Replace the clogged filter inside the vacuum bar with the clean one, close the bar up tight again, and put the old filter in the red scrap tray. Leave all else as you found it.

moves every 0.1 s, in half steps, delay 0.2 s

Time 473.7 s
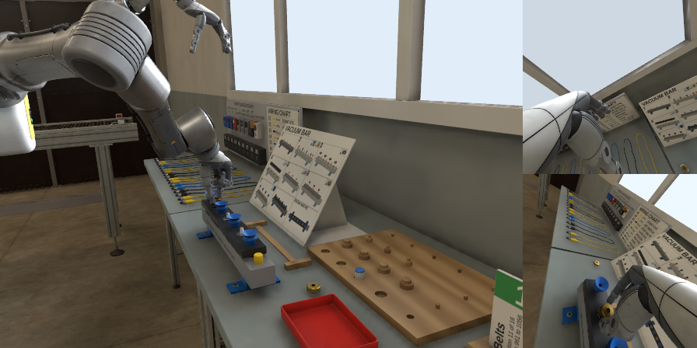C515 R463582507500600499535501594018t515527634i516574635m507548568r489547560e440489406 L459479588501600502415502447104t509510633i525388635m506387635r489387631e365448620

R496498501500502500500i500501500m500499506r500498506
R494498499500514500500i500501500m500498508r500497507
R494498499500530500500m499499508r500498507
R497498499500548500500m499500506r500499505
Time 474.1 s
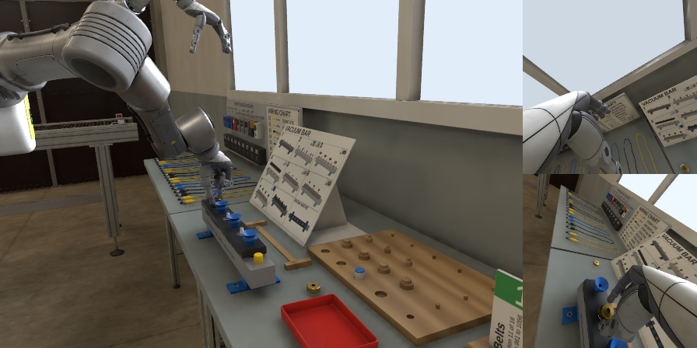C515 R463582507499600499538501593020t514525634i516576635m507547573r489545566e440490406 L459479588501600502415502447104t509510633i525388635m506387635r489387631e365447620

R498498501500564500500
R497498502499578498500r500500502e511546516
R497498502499586498500m500501501
R498498504499592498500
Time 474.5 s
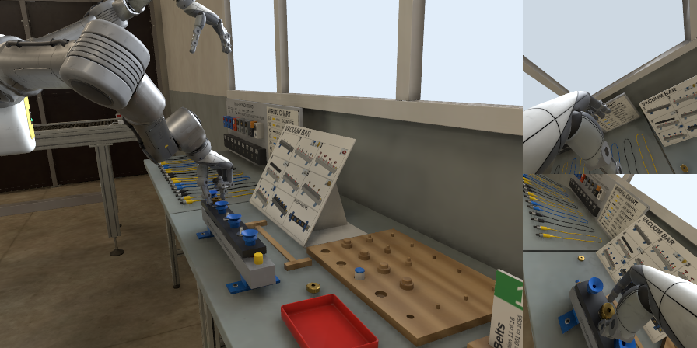C515 R463582506498600500573502569021t514525634i516577635m507546579r489544571e440498406 L459479588501600502415502447104t509510633i525388635m506387635r489387631e365448620

R498498501499596498500
R497500499499596498500m500500501
R496500501496592498500e532560582
R496500501496582498500
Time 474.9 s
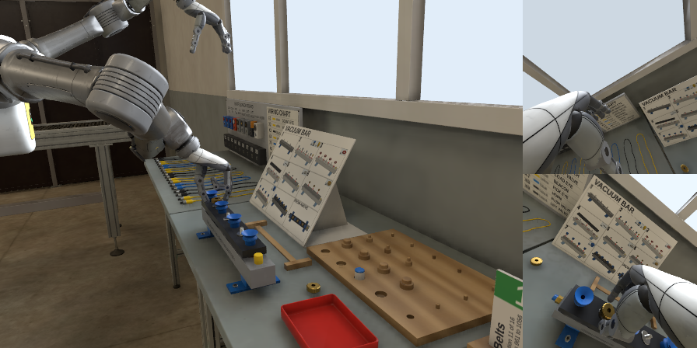C515 R463582507498600502600501509021t514525634i516577635m507547580r489544571e444511416 L459479588501600502415502447104t509510633i525388635m506387635r489387631e365448620

R497496502496572498500
R497500502496558501500
R497500502496542501500
R496500501497522499500e509510528
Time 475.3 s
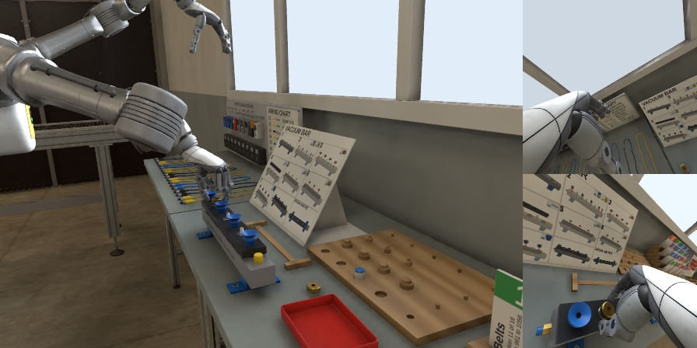C515 R463582507499600502591501459021t514525634i516577635m507547580r489544571e448520429 L459479588501600502415502447104t509510633i525388635m506387635r489387631e365447620

R497498499
hold
hold
hold
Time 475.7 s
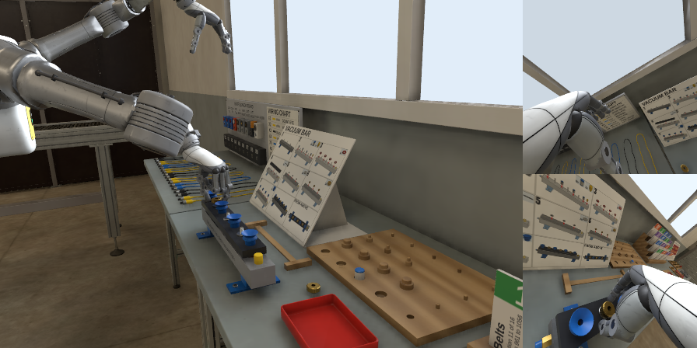C515 R463583507500600501587501450021t514525634i516577635m507547580r489544571e449521432 L459479588501600502415502447104t509510633i525388635m506387635r489387631e365448620

hold
Rt501503500i500498500
Rt501505500i500497500
R497498499500502500500i500497500
Rt501504500i500496500
Rt501504500
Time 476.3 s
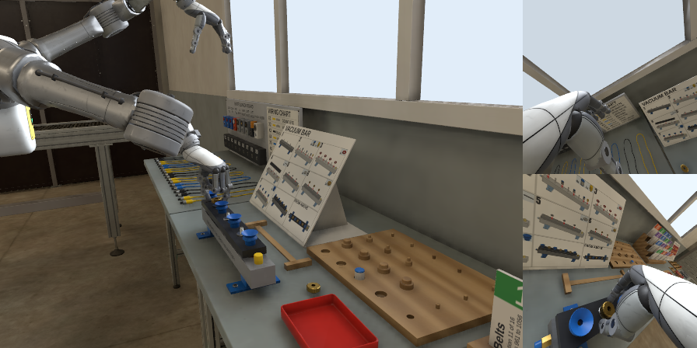C515 R463583507500600501587501450017t515528634i517575635m507547580r489544571e449521432 L459479588501600502415502447104t509510633i525388635m506387635r489387631e365448620

R497498502i500496500
Rt500501500i500501500
Rt500502499i500496499
Rt500507498i501492498m500500497r500500497
Rt500510497i501488497
R497498499500492500500t500509498m500500496r500500497
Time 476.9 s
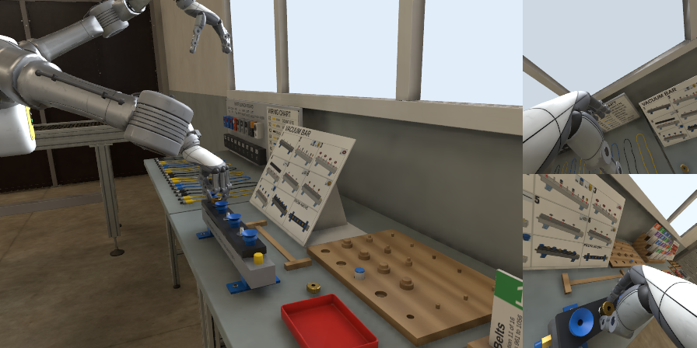C515 R463583507500600501586501449012t516532634i517573635m507547580r489544571e449521432 L459479588501600502415502447104t509510633i525388635m506387635r489387631e365448620

R497496499500478500500t500509498m500500497r500500497
R497496499500460500500t500509498m500500497r500500497
R497496502500444500500t500509498m500500497r500500497
R496496501500430500500t500510498m500500497r500500497
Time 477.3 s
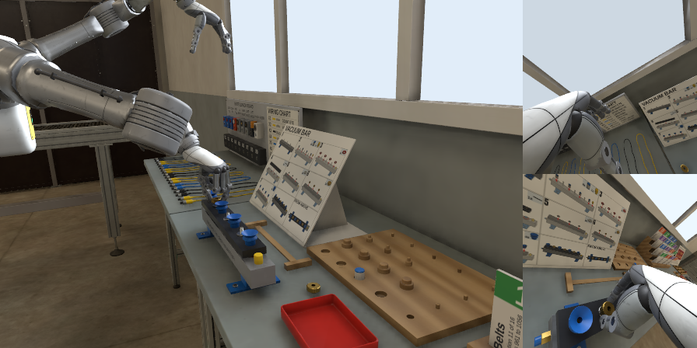C515 R463583507499600500593501462011t516532634i516571635m507547575r489544566e449519428 L459479588501600502415502447104t509510633i525388635m506387635r489387631e365448620

R497498499502418499500t500510498m500500497r500501497e479446432
R497498499503410501500t500510497m500500497r500501497
R497498499503406501500t500510497m500500497
R499498498503404501500t500510497m500501497r500501498
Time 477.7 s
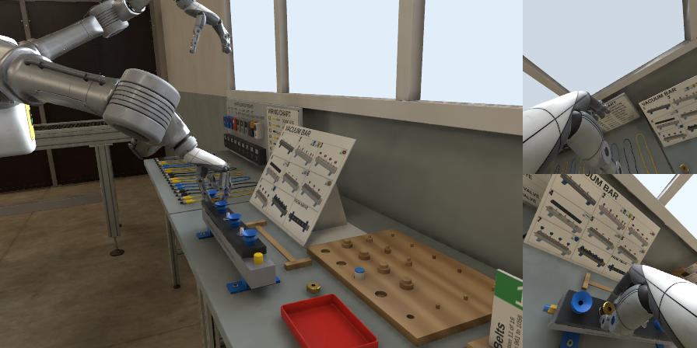C515 R463583507499600499599501517010t516532634i516571635m507547571r489545563e445509416 L459479588501600502415502447104t509510633i525388635m506387635r489387631e365448620

R500498500503406501500t500510497e475436454
R498498501503412501500t500510497m500501499r499501499
R498496501503422501500t500511497m500501499r499501499
R500496500503434501500t500511497
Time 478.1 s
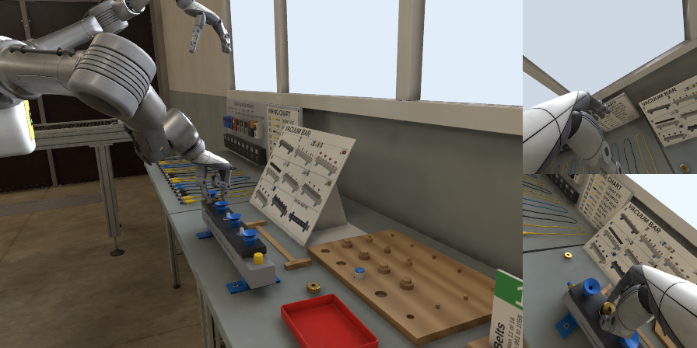C515 R463583506500600498568501574011t515532634i516570635m507548568r489546561e440497406 L459479588501600502415502447104t509510633i525388635m506387635r489387631e365448620

R500494500501450502500t500511497
R498492501501468502500t500511497
Rt500511497
Rt500511497
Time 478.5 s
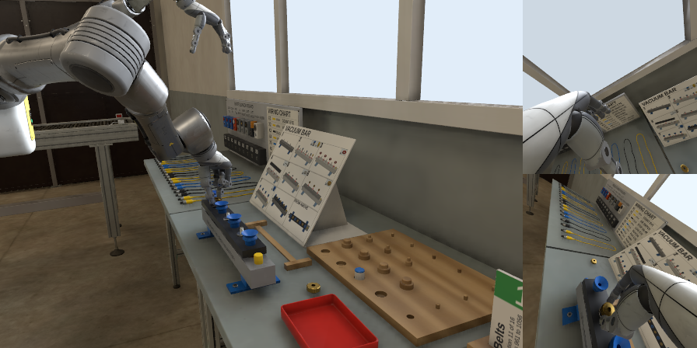C515 R463582506500600499536501593012t515532634i516570635m507549567r488546560e440490406 L459479588501600502415502447104t509510633i525388635m506387635r489387631e365448620

Rt500512497
R498498501500500500500t499510498i501493499
Rt499506499i501497500m500500501r500500501
Rt499505499m500499502r501499502
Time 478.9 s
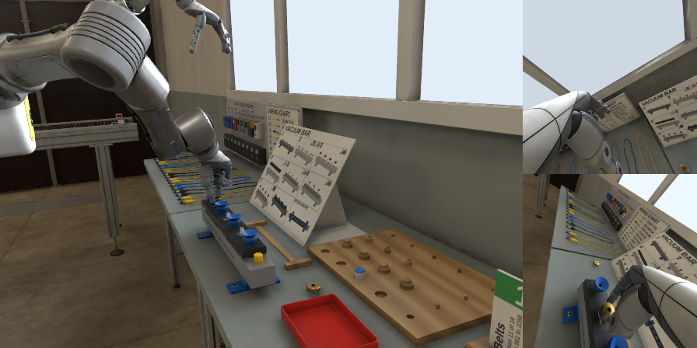C515 R463582506500600499535501594012t515532634i516570635m507549567r488546560e440489406 L459479588501600502415502447104t509510633i525388635m506387635r489387631e365448620

R498496501t499507498i501496499
R498494501t499506498i500497499
R498492501t499507498i500495499m500500501
R497490502t499506499i500496499
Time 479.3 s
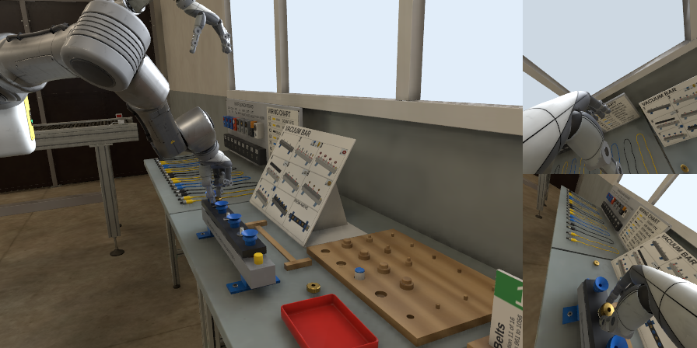C515 R463582506500600499535501594012t515531634i517571635m507548569r489545562e440489406 L459479588501600502415502447104t509510633i525388635m506387635r489387631e365448620

R497486502t499507499
R498484501t499508498i501494498
R498486501t500510497i501493498m500501499r500501499
R496492501t499505499i501496499
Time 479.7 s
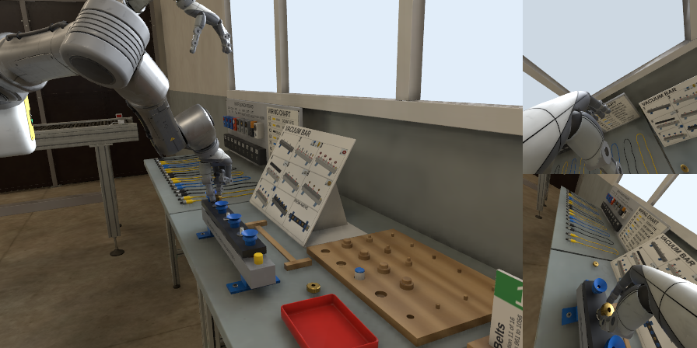C515 R464580506500600499535501594011t516532634i516571635m507548570r489545562e440487406 L459479588501600502415502447104t509510633i525388635m506387635r489387631e365448620

R496494501t499504499m500500501r500500501
Rt499503499
Rt499504499m500499502r500499502
Rt499504499
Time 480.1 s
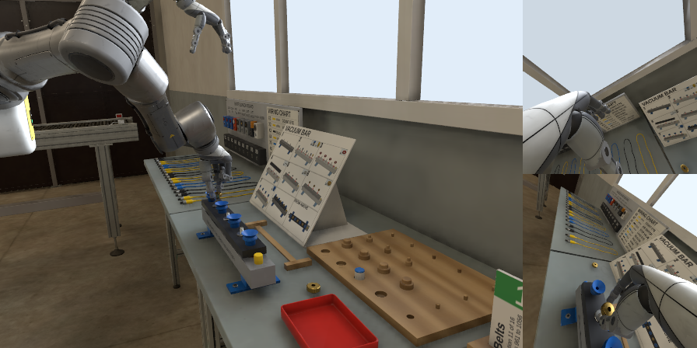C515 R463579506500600499535501594012t515532634i517572635m507548570r489546562e439487406 L459479588501600502415502447104t509510633i525388635m506387635r489387631e365448620

Rt499505499m500500501r500500501
R496496501t499505499m500500501
R497492502t499504499
R499488503500502500500t499504499
R503482505500506500500t499504499
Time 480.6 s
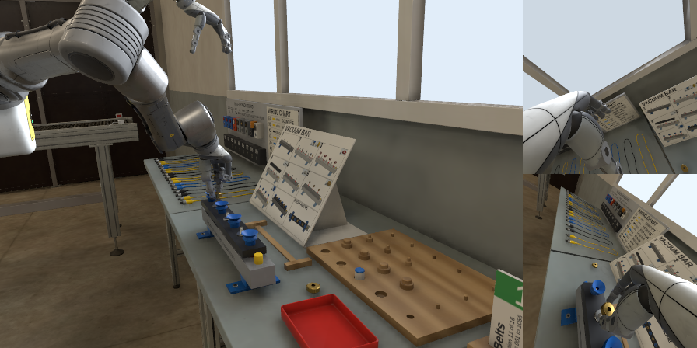C515 R463578507500600499535501594012t515532634i517572635m507548572r489545564e439486406 L459479588501600502415502447104t509510633i525388635m506387635r489387631e365448620

R504478509500512500500t499504499
R504476519500516500500t499504499
R503478529500520500500t499504499
R503482539500524500500t499504499
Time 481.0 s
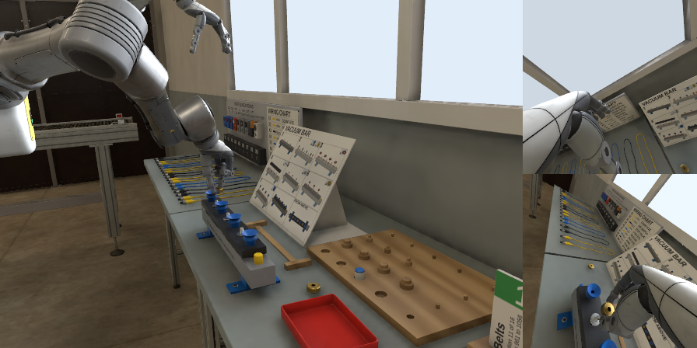C515 R465574509499600499542501591012t515532634i517572635m507548572r489545564e440486406 L459479588501600502415502447104t509510633i525388635m506387635r489387631e365448620

R503488547501528497500t499504499
R502494552501530497500t499506499i500495499e532532546
R500496556500532500500t499507499i500494499m500500499r500500499
R500496563500534500500t499508498i500493498m500501498
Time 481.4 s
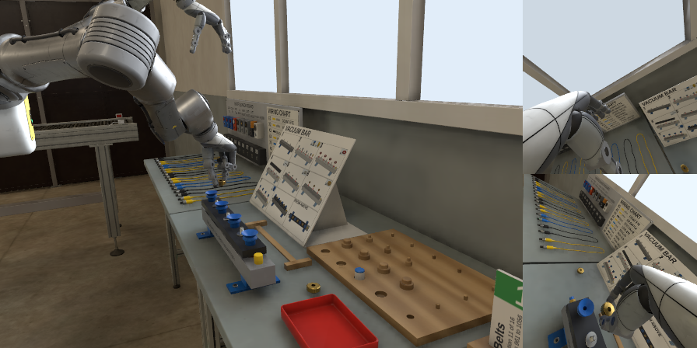C515 R466572517499600500558501581012t515532634i517572635m507548572r489545564e444491412 L459479588501600502415502447104t509510633i525388635m506387635r489387631e365448620

R499500566499532498500t499509498i501491498m500501497r500501498
R501500568499530498500t500510497i502490497
R499500569499528498500t500510497i502490498m500500498r499501498
R500498570501528497500t499511497i501489498
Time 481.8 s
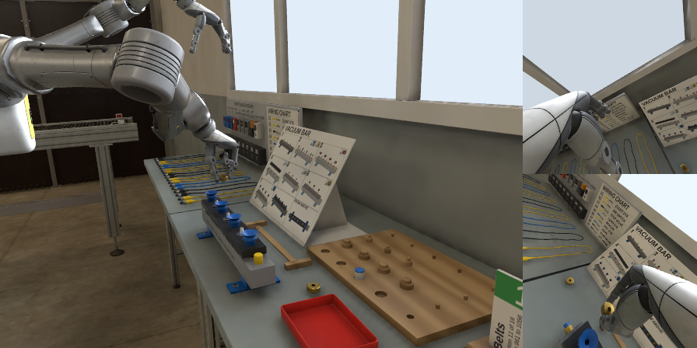C515 R466573530499600499575501566011t516533634i517571635m507548569r489546562e451499426 L459479588501600502415502447104t509510633i525388635m506387635r489387631e365447620

R500502570501524497500t499511497e524528588
R501510568500518500500t499510497i501489497
R500520560499512498500t499510497
R502536549t499510497
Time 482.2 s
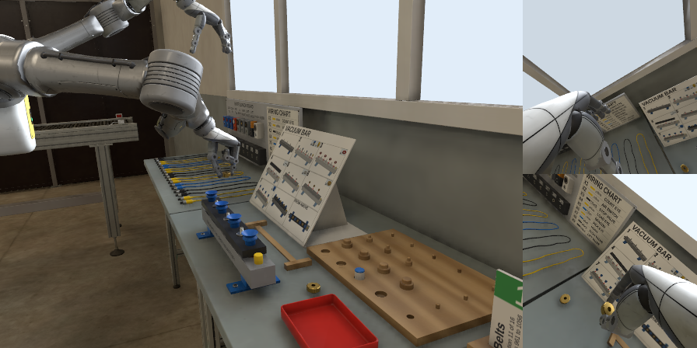C515 R467574545499600500585501552011t516533634i516571635m507548568r488547561e456505443 L459479588501600502415502447104t509510633i525388635m506387635r489387631e365448620

R501548536t499511497
R499556520502500499500t500511497
R497558507t499511497
R498558501t499511497e492536510
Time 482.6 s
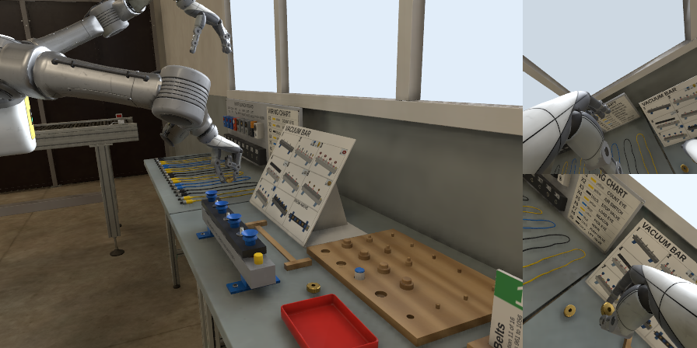C515 R468583553499600499587501550011t516532634i516571635m507548568r488547561e456513452 L459479588501600502415502447104t509510633i525388635m506387635r489387631e365447620

R497556499t499511497
R497550502t499510498i502491498
R496544501t499511497i502490497
R496538498t499508498i501493498
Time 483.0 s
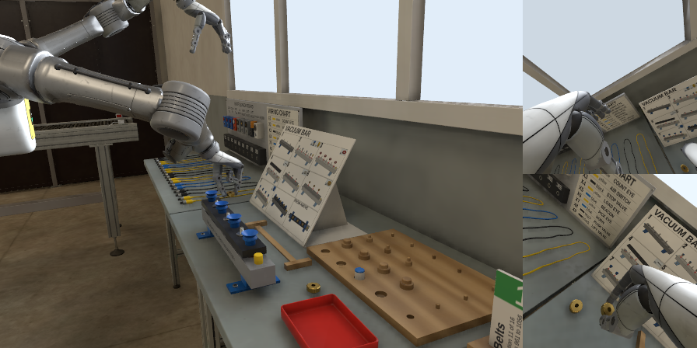C515 R468595553499600500587501550011t516532634i517571635m507548568r488547561e455520453 L459479588501600502415502447104t509510633i525388635m506387635r489387631e365447620

R497532495t498505499i500496499m500500501r500499501
R497526499t498505499m500500502r501499502
R497518499t498505499m500499503
R497512499t499505498r500499502
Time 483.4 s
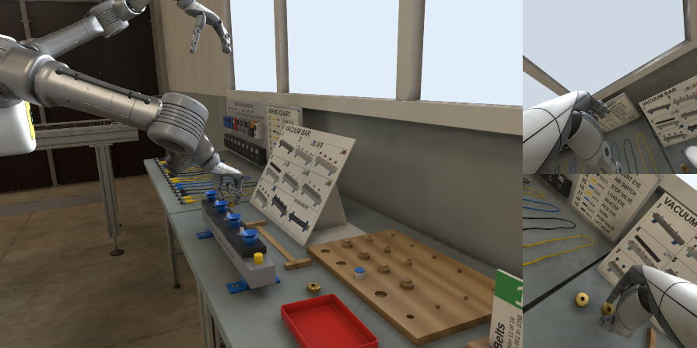C515 R468602553499600500587501550012t515532634i516571635m507548569r489546561e453525453 L459479588501600502415502447104t509510633i525388635m506387635r489387631e365447620

R498504501t499505498m500500502
Rt499505499
Rt498505499r500500501
R497498499t498505499m500500501
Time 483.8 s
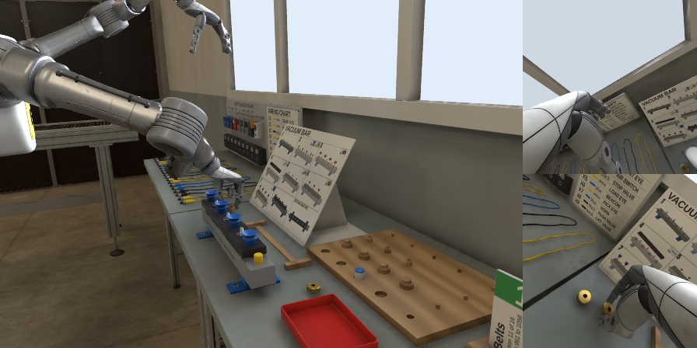C515 R468604553499600500587501550012t515532634i516571635m507548571r489545563e452526454 L459479588501600502415502447104t509510633i525388635m506387635r489387631e365447620

Rt498505499
Rt498505499
Rt498505499
Rt498505499
R497498499t498505499
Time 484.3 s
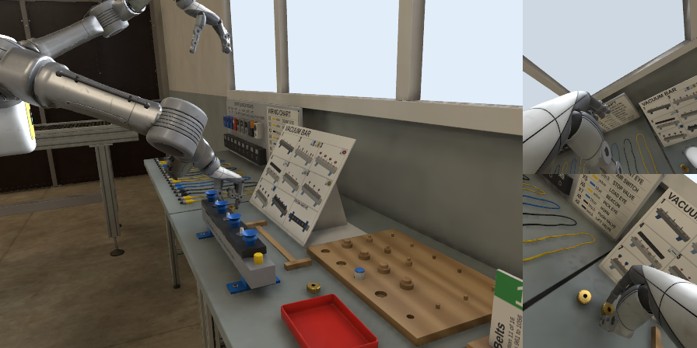C515 R468604553499600500587501550012t515532634i516571635m507548572r489545564e452526454 L459479588501600502415502447104t509510633i525388635m506387635r489387631e365448620

Rt498505499
Rt498505498
Rt498505498
Rt498505498
Rt498505499
Rt498505499
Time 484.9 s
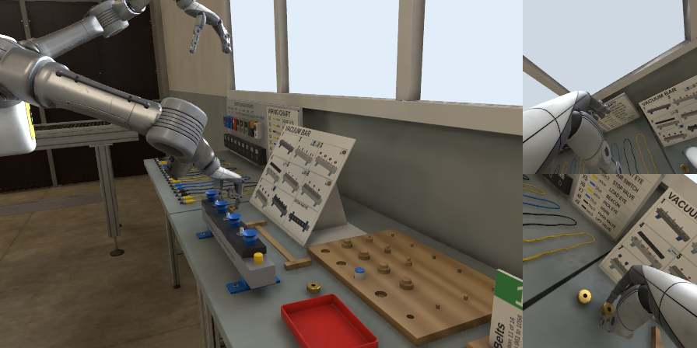C515 R468604553499600500587501550012t515532634i516571635m507548572r489545564e452526454 L459479588501600502415502447104t509510633i525388635m506387635r489387631e365448620

R497500499t498505499
R497502499t498505499
R497504499t498505499e501498509
R497506499t498505499
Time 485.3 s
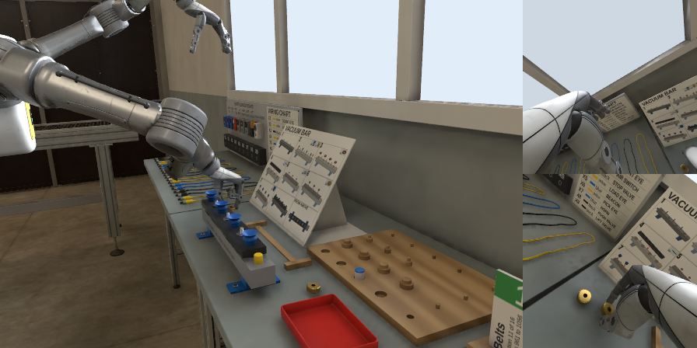C515 R468605553499600500587501550012t515532634i516571635m507548572r489545564e452527453 L459479588501600502415502447104t509510633i525388635m506387635r489387631e365448620

R498506501t498505499
R498506501t498505499
R497506502t498505499
R496506501t498505499
